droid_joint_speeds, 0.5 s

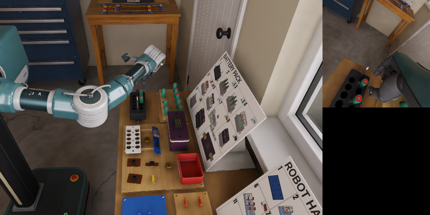R joints 81 7 -80 65 105 -68 -36, 549 173 109, -14 0 -99, -1 100 0, 15, tips 15 26 125, 15 69 126, 6 44 74, -10 41 66, -22 39 59. Torso joints 602. Camera 563 -749 758, 6 75 -65, 100 -6 2

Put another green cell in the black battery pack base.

[0.03, 0.24, -0.04, 0.16, -0.16, 0.22, 0.47, 0.84, 0.000, 0.000, 0.000, 0.000, 0.000, 0.000, 0.000, 0.000, 0.000, 0.000, 0.000, 0.000, 0.000, 0.000, 0.000, 0.001]
